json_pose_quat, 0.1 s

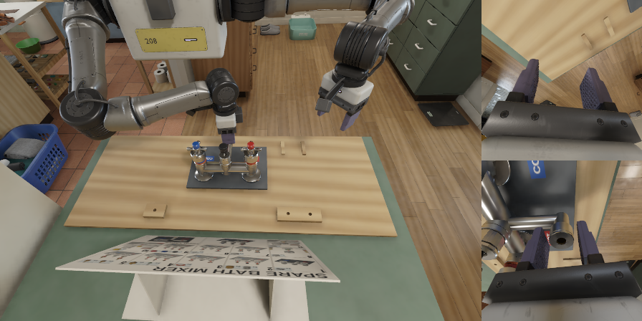R 290 168 953, 0 0 -100, -99 -12 0, 42. L 357 450 1083, 0 0 -100, -77 -64 0, 60. Base. Camera 816 253 1485, -62 -6 -78, -4 100 -5
{"right": {"position": [0.290, 0.168, 0.953], "rotation": [0.001, 0.748, -0.664, -0.002], "gripper": 0.042}, "left": {"position": [0.357, 0.450, 1.083], "rotation": [0.000, -0.906, 0.424, -0.001], "gripper": 0.060}, "base": [0.000, 0.000, 0.000]}

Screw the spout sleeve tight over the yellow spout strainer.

{"right": {"position": [0.289, 0.167, 0.953], "rotation": [-0.003, 0.874, -0.486, 0.000]}}
